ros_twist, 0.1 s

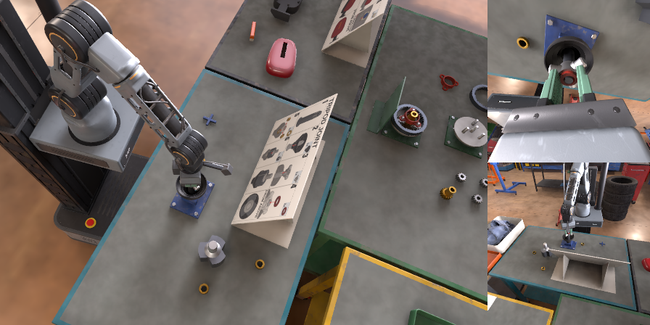R 414 -108 147, -1 0 -100, 30 -95 0, 28. Base. Camera 582 -511 1150, -3 44 -90, 97 24 9

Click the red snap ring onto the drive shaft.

twist: {linear: {x: 0.000, y: 0.000, z: -0.010}, angular: {x: 0.00, y: 0.00, z: 0.00}}
gripper: {position: 0.042}
cmd_vel: {linear: {x: 0.000, y: 0.000}, angular: {z: 0.00}}
